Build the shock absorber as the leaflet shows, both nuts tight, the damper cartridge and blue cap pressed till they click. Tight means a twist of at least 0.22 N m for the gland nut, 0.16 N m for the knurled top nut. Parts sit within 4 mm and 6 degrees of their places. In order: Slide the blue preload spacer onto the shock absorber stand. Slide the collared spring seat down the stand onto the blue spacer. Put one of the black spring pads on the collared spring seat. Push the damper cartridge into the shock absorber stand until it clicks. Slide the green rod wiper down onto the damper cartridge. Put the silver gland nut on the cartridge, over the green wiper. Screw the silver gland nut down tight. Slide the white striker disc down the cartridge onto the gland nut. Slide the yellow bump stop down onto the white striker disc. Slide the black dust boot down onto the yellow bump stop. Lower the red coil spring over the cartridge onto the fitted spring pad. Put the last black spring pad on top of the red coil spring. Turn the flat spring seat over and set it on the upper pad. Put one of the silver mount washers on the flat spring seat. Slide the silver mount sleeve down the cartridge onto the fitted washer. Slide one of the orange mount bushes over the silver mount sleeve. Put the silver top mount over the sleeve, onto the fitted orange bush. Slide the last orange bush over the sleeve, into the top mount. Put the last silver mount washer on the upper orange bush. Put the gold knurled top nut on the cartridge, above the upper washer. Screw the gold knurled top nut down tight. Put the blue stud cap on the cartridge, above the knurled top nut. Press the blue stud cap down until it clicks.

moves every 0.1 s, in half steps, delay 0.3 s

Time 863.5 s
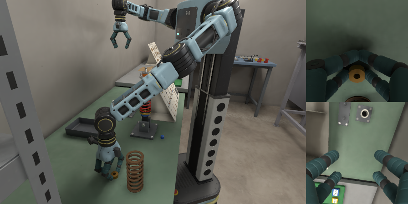C524 R449529519498600497400498500050t519467631i519533631m481533631r481467631e484480589 L466626365502600504548496588000t518509628i519495626m481481631r481519631e523526391

L504466500m500505499r500494499
L504472502m500506499
L504482502r500494498
Lm500507498r500493498
Lm500508498
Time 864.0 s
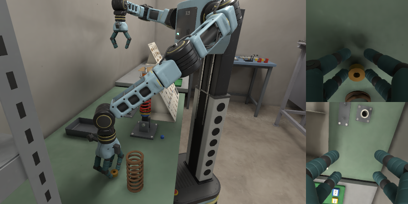C524 R449529518498600498400498500050t519467631i519533631m481533631r481467631e485480589 L466622365502600504548496588018t518517631i519483631m481480632r481520633e526523384

L502496500m500508497r500492497
Lm500509497
Lr500491497
Lm500509497r500491497
Lm500510496
L502496502r500490496
Lm500511496
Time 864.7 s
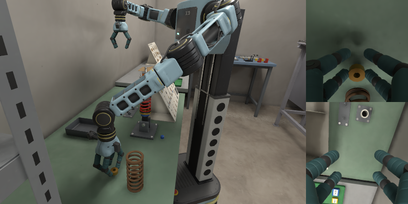C524 R449529518498600498400498500050t519467631i519533631m481533631r481467631e485480589 L466621365502600504548496588018t518517631i519483631m481480632r481520632e526522383

Lr500489496
hold
L504498500m500512496r500488496
hold
Lr500487496
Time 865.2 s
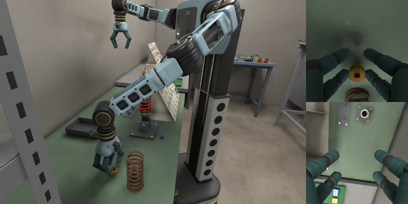C524 R449529518498600498400498500050t519467631i519533631m481533631r481467631e485480589 L466621365502600504548496588018t518517631i519483631m481481631r481520631e526522383

L504486502m500513496
L504466504r500486495
L506442508500492502500m500514496
L508420510500476500500r500485495e527442448
L508404512500462500500m500515495
L510396514500452500500r500485495
L512392518502448500500
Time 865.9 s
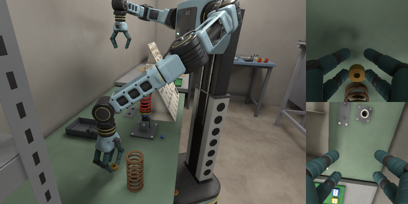C524 R449529518498600498400498500050t519467631i519533631m481533631r481467631e485480589 L466616366501600504546496589018t518517631i519483631m481481632r481519631e528519380

L514392522502448500500m500516494r500484494
L514394526502448500500
L516396530502446498500r500483494
L516398534500446498500m500517494
L518400538500446498500
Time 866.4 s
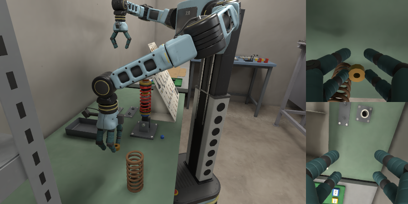C524 R449529518498600498400498500050t519467631i519533631m481533631r481467631e484480589 L468596370499600504516497599018t518517631i519483631m481481632r481519631e535506369

L517402544500446498500r500482494
L521404548502446500500m500518493
L523408554502446500500
L525412556502448498500r500481493
L527414560500446498500m500519493e510468494
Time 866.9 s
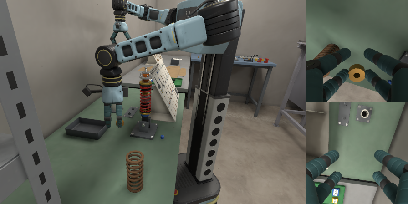C524 R449529518498600498400498500050t519467631i519533631m481533631r481467631e484480589 L472576377498600503480496598018t518517631i519483631m481481632r481519631e541498364

L529418564500446498500e506468496
L529422568500446498500r500480493
L529426574502448498500m500520492
L531430576502448498500r500480492
L531434578502446498500
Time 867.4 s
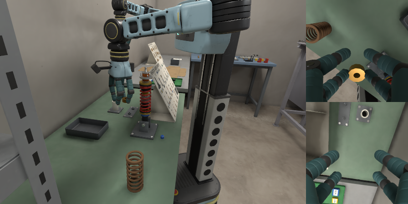C524 R449529518498600498400498500050t519467631i519533631m481533631r481467631e484480589 L477559389496600502447496584018t518517631i519483631m481481632r481519632e545492362

L533440580500446498500m500521492r500479492
L533442582500446500500m500521491
L537448586500446500500r500479491
L539450588502446500500m500522491
L541456593502448498500r500478491
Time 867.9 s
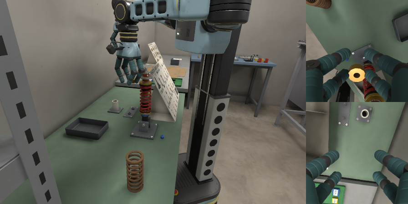C524 R449529518498600498400498500050t519467631i519533631m481533631r481467631e484480589 L482546405496600501420496560018t518517631i519483631m481481632r481519632e545488363

L539462592502448498500m500522491e462474520
L539470594502448498500
L539482594502448498500m500523490r500477490
L537496586502450498500
L531510572502458500500
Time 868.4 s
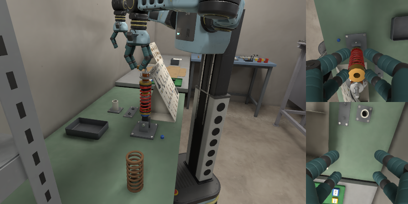C524 R449529518498600498400498500050t519467631i519533631m481533631r481467631e484480589 L489538423495600500404495528018t518517631i519483631m481481632r481519632e540484365

L523514550502470500500m500524490
L514512528502482500500
Lm500524489r500476489
Lm500525489
hold
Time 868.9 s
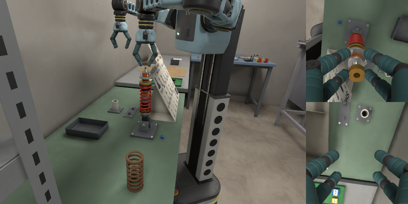C524 R449529519498600498400498500050t519467631i519533631m481533631r481467631e484480589 L494538438495600499400495500018t518517631i519483631m481481632r481519632e532481370

hold
Lr500475488
Lm500526488
hold
L502500498
Lm500527488r500475488
hold
Lr500474487
L504500500m500528487
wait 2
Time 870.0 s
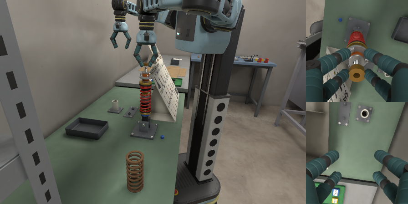C524 R449529519498600498400498500050t519467631i519533631m481533631r481467631e484480589 L494539439496600499400496497018t518517631i519483631m481481632r481518631e531481370

hold
L502502500m500529486r500473487
L502506502
L502508502
L502508502
L504508500m500530486
L504510500r500472486
